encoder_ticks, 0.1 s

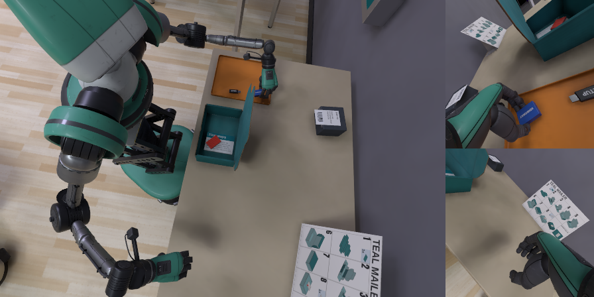R joints -20 38 57 120 73 -90 -29, 323 -492 931, 1 0 -100, 96 27 1, 38, tips 15 20 125, 21 73 125, 4 73 125, -12 74 122, -28 76 109. L joints 42 36 -20 68 77 -82 -70, 557 280 799, 1 -2 -100, -32 95 -2, 27, tips 14 -17 125, 24 -59 126, 6 -59 125, -10 -40 63, -21 -39 57. Torso joints 246. Base. Camera 419 -379 1756, -1 33 -94, 98 17 5
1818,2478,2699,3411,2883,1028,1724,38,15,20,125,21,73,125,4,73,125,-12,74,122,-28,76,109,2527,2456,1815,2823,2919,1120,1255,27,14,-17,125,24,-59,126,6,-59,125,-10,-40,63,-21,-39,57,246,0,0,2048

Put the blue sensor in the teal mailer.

1818,2477,2700,3411,2883,1027,1723,38,15,21,125,21,74,126,4,73,125,-12,74,122,-28,76,109,2527,2463,1821,2844,2925,1110,1270,12,17,-39,121,22,-49,123,6,-52,122,-10,-40,61,-20,-39,55,246,0,0,2048
